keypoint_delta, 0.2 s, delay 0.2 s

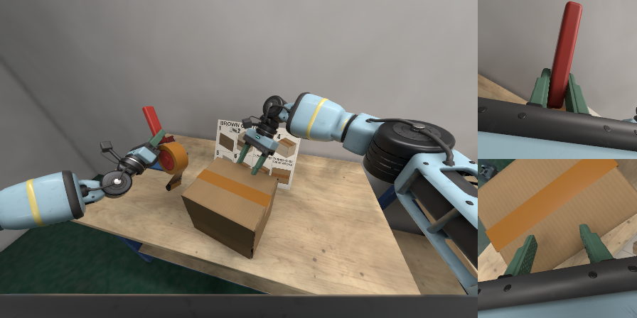R 30 387 404, -44 82 -36, -63 1 78, 64. L -282 308 481, 29 -20 94, 81 -48 -35, 22. Base. Head 0 41. Camera 1438, 0 66 75, 100 0 0

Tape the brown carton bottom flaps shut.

R519494487471491503488490515 L473496493512563501545536487 B500500500
